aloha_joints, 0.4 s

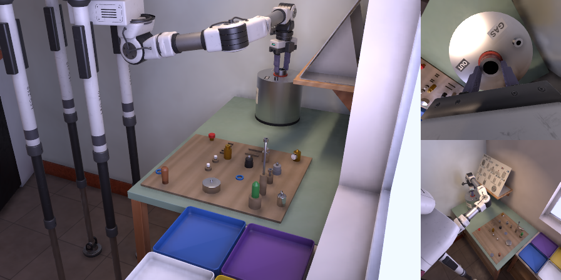R joints 17 101 -88 85 -79 93 -69, 753 252 219, -1 0 -100, 69 73 0, 43. Torso joints 669. Base. Camera 736 -1438 741, -14 88 -46, 99 16 0
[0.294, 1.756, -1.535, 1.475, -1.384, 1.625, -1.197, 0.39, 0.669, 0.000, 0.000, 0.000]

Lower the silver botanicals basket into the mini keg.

[0.291, 1.758, -1.539, 1.477, -1.389, 1.625, -1.194, 0.51, 0.669, 0.000, 0.000, 0.000]
